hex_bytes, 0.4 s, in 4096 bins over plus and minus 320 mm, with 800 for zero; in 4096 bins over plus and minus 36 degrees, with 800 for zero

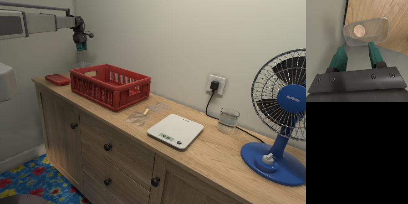R -494 255 1415, 13 99 3, -17 5 -98, 52. Base. Camera 427, 4 40 91, 99 -10 0

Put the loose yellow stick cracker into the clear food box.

87E84680C7EE8017A7737800800800
